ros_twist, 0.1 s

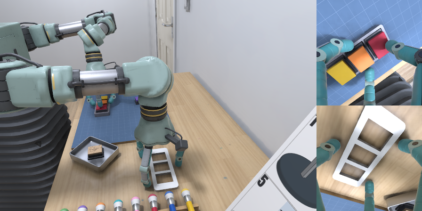R 640 -335 14, -1 0 -100, -98 -19 1, 99, tips 0 -58 147, 50 29 147, -50 29 147. L 424 -26 44, 10 -33 -94, 17 -92 34, 57, tips 0 37 147, 32 -17 146, -31 -17 146. Base. Camera 668 -758 412, -3 88 -47, 100 2 -3

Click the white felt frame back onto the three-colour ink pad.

right_twist: {linear: {x: 0.000, y: 0.000, z: 0.000}, angular: {x: 0.00, y: 0.00, z: 0.00}}
right_gripper: {position: 0.099}
right_thumb: {thumb_x: 0.000, thumb_y: 0.000, thumb_z: 0.000}
right_index: {index_x: 0.000, index_y: 0.000, index_z: 0.000}
right_middle: {middle_x: 0.000, middle_y: 0.000, middle_z: 0.000}
left_twist: {linear: {x: -0.004, y: 0.030, z: 0.078}, angular: {x: 0.00, y: 0.00, z: 0.00}}
left_gripper: {position: 0.067}
left_thumb: {thumb_x: 0.000, thumb_y: 0.000, thumb_z: 0.000}
left_index: {index_x: -0.007, index_y: 0.009, index_z: -0.001}
left_middle: {middle_x: 0.000, middle_y: 0.000, middle_z: 0.000}
cmd_vel: {linear: {x: 0.000, y: 0.000}, angular: {z: 0.00}}
